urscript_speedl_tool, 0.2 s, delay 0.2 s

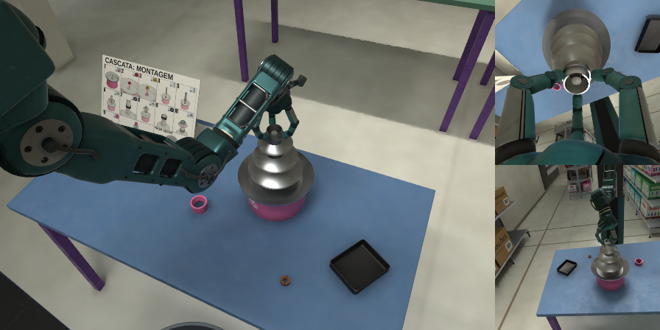R 18 748 768, 0 100 -1, 7 -1 -100, 48, tips 0 -33 152, 28 16 152, -27 16 152. Camera 1781, -5 75 65, 100 7 0

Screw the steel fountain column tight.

speedl(in_tool([0.003, -0.002, -0.001, 0.00, 0.01, -2.12]), a=5)
rq_move(159)
set_thumb([0.000, 0.006, -0.001])
set_index([0.000, 0.000, 0.000])
set_middle([0.000, 0.000, 0.000])
